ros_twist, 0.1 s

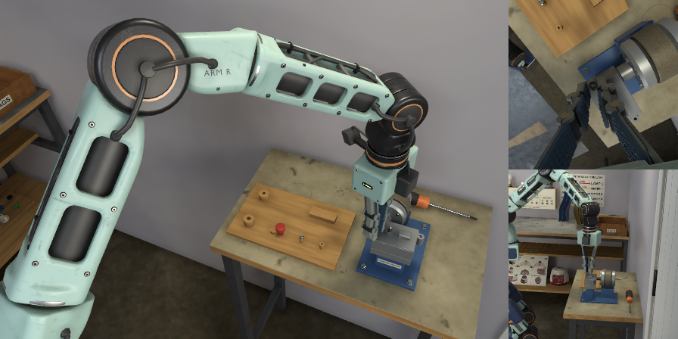R 409 -412 117, 0 -2 -100, 82 -57 1, 12. Base. Camera -95 -310 773, 69 15 -71, 14 -99 -8

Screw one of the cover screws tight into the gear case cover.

twist: {linear: {x: 0.000, y: 0.000, z: 0.000}, angular: {x: -0.01, y: 0.06, z: 2.04}}
gripper: {position: 0.013}
cmd_vel: {linear: {x: 0.000, y: 0.000}, angular: {z: 0.00}}
